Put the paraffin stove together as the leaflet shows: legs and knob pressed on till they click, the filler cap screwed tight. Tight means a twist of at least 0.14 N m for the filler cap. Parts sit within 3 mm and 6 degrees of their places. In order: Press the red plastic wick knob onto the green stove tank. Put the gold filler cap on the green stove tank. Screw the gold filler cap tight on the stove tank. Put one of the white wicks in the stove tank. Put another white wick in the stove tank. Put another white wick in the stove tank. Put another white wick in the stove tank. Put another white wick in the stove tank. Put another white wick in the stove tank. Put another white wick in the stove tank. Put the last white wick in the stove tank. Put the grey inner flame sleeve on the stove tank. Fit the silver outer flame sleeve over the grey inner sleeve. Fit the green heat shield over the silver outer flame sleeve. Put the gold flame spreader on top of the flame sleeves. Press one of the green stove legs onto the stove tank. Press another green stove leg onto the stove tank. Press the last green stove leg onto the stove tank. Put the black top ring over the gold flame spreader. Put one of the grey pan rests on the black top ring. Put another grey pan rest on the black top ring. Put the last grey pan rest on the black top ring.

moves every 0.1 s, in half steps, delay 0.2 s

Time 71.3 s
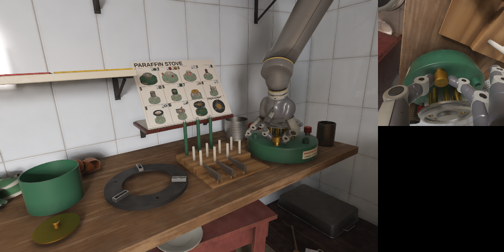C516 R583568431518592534427490568025t500475675i530606672m500524678r470599675e601428353

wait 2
Rt500508497m500488496
Rt500501500m500499500
Rt500499500m500501500
Rt500497500m500502500
Rt500496500m500503500
R500500500t500494500i500504497m500505500r500506497
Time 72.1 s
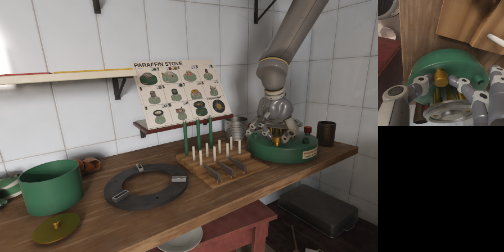C516 R582568431521592532434490574028t500474676i530606672m500525678r470599675e599429354

Rt500494500i500510493r500514491
Rt500496500i500511492r500518488
Ri500512491r500515489
Ri500510492r500511491
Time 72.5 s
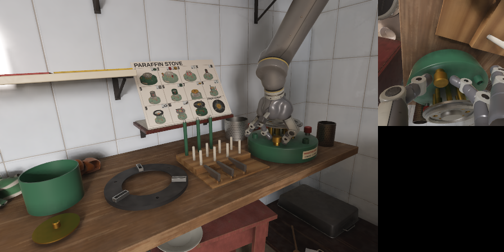C516 R582568431521592532433490574039t500468676i530611668m500530678r470608670e599429354

R500500500500494500500i500508493r500508493
R502500499500478500500
R502498499500468500500i500502498
R502498499500464500500i500504496
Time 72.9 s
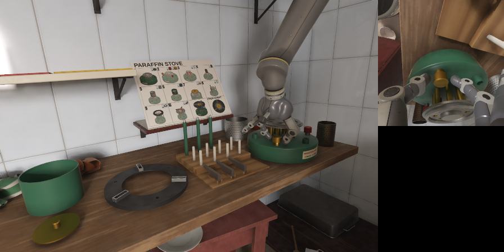C516 R582568431520592533430490571041t500467676i530622659m500531678r470622659e600428353

R502500499500464500500r500501499
R503500501500464500500
R504500500500464500500
R504500499501464502500
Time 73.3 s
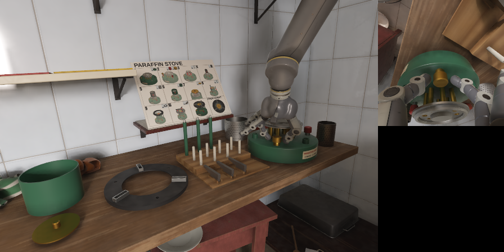C516 R582568431512592537415490552041t500467676i530621660m500531678r470624657e603427352

R504500499501464502500
R504498499500464500500
R502500499500464500500
R503500501500464500500
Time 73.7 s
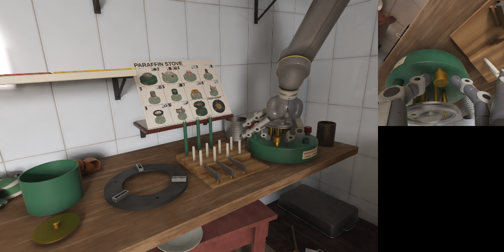C516 R583568431500592539403490523041t500467676i530621660m500531678r470624657e611425352

R503500501500464500500
R504500500498464501500
R503500501499472503500
R503500503501486502500
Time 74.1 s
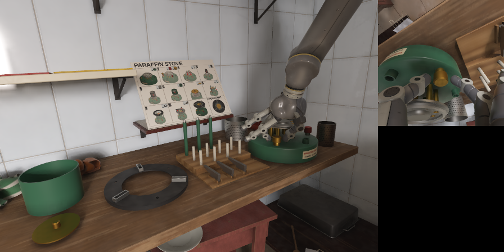C516 R583568431491592538400491499041t500467676i530621660m500531678r470624657e619426353

R498500501
hold
hold
Rt500508500i500503497m500495500
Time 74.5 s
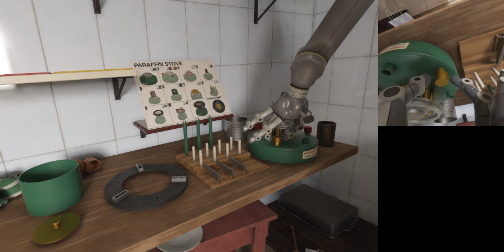C516 R583568431485592536402490485041t500467676i530621660m500531678r470624657e626427355

Rt500511500
Rt500505500m500495500
Rt500505500m500495500
Rt500499500m500495500
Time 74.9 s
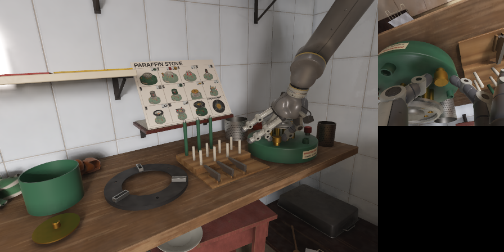C516 R583568431485592536402490486031t500473676i530621661m500527678r470624657e626427355

Rt500504499m500496499
Rt500509497i500501499m500488496r500495505
Rt500515494i500497502m500481492r500493506
R500500500500506500500t500516494i500494505m500479491r500493506
R499500498500520500500t500516495i500493505m500479492r500490508
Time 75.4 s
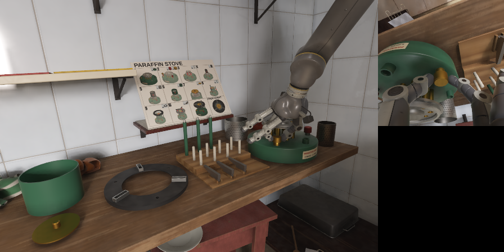C516 R583568431485592536402490486027t500474676i530620661m500524678r470624657e626427355

R497498499500530500500i500495503r500493505
R497498499500532500500i500496503r500495503
R497498499500532500500i500494504
R497498499500532500500i500493504m500478492r500501499
